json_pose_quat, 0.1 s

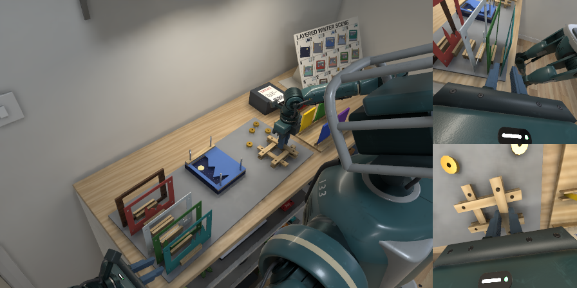R 417 -334 845, 0 0 -100, -3 -100 0, 17. L 364 326 906, -2 -88 -48, -100 3 -1, 24. Base. Camera 9 515 1694, 48 -55 -69, -73 -68 3
{"right": {"position": [0.417, -0.334, 0.845], "rotation": [0.002, -1.000, 0.014, -0.002], "gripper": 0.017}, "left": {"position": [0.364, 0.326, 0.906], "rotation": [0.365, 0.597, -0.619, 0.358], "gripper": 0.024}, "base": [0.000, 0.000, 0.000]}

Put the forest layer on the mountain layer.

{"right": {"gripper": 0.012}, "left": {"position": [0.364, 0.326, 0.903], "rotation": [0.364, 0.598, -0.618, 0.358]}}
